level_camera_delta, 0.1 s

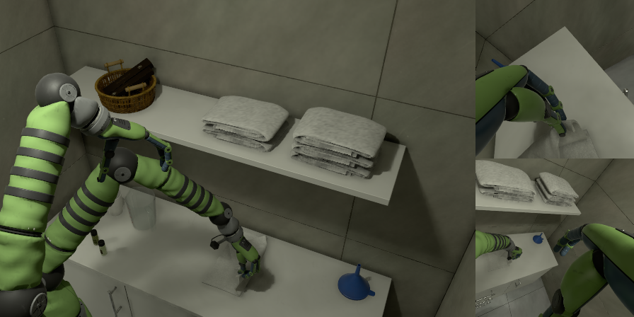R -232 660 786, 0 100 0, 94 0 34, 118, tips 15 -28 141, 23 110 144, 6 110 144. L 22 1291 998, -7 100 3, -91 -8 40, 2, tips 15 -30 146, 24 -46 144, 6 -46 144. Camera 1414, 0 62 78, 100 0 0

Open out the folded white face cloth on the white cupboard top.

R500500500500500500500 L550507475498502496498t501484499i497509496m500506497
